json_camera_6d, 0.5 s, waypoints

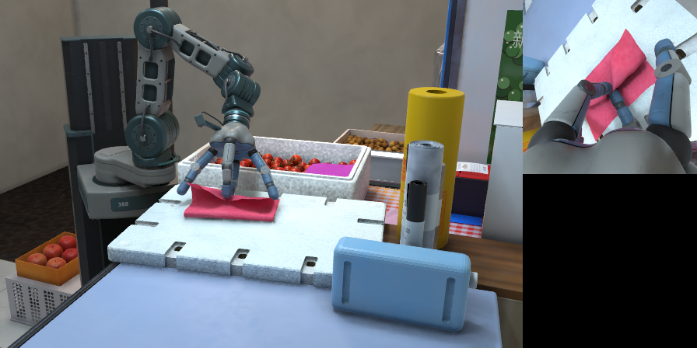R -72 38 1249, -9 90 -44, 8 44 89, 0, tips 0 -7 158, 99 0 155, 0 10 157, -99 0 155. Camera 501, 1 -95 -32
{"arm": {"position": [-0.072, 0.038, 1.249], "rotation": [-0.993, -0.049, 0.108, 0.075, 0.443, 0.893], "gripper": 0.000, "thumb": [0.000, -0.007, 0.158], "index": [0.099, 0.000, 0.155], "middle": [0.000, 0.010, 0.157], "ring": [-0.099, 0.000, 0.155]}}

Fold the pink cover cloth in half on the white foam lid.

{"arm": {"position": [-0.069, 0.016, 1.264], "rotation": [-0.993, -0.026, 0.116, 0.098, 0.366, 0.926], "gripper": 0.046, "thumb": [0.000, -0.033, 0.157], "index": [0.123, 0.000, 0.139], "middle": [0.000, 0.032, 0.157], "ring": [-0.124, 0.000, 0.138]}}
